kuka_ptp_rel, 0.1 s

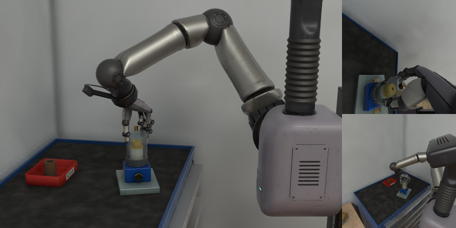R joints 155 27 24 103 -49 -101 161, 402 -239 131, 0 -1 -100, -64 -77 0, 50, tips 13 7 105, 20 70 106, 5 70 105, -9 36 47. Torso joints 772. Base. Camera 331 1065 532, -1 -97 -25, -100 1 0

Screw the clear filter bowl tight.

PTP_REL {A1 1.40, A2 -0.64, A3 -0.60, A4 1.79, A5 -1.42, A6 1.84, A7 -3.50}
GRIP(52.5)
SET_thumb({thumb_x 0.4, thumb_y -1.5, thumb_z 0.0})
SET_index({index_x 0.0, index_y 1.9, index_z -0.3})
SET_middle({middle_x 0.0, middle_y 2.3, middle_z 0.1})
